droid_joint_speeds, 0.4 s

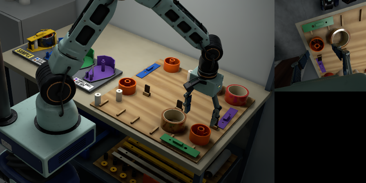R joints 31 27 -15 105 15 47 -55, 406 -322 116, 10 2 -99, -1 100 2, 93. Torso joints 352. Base. Camera -630 -768 954, 67 47 -57, 61 -79 7

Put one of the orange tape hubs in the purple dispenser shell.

[0.07, 0.09, 0.01, -0.04, 0.04, -0.04, -0.08, 0.32, 0.000, 0.000, 0.000, 0.000]
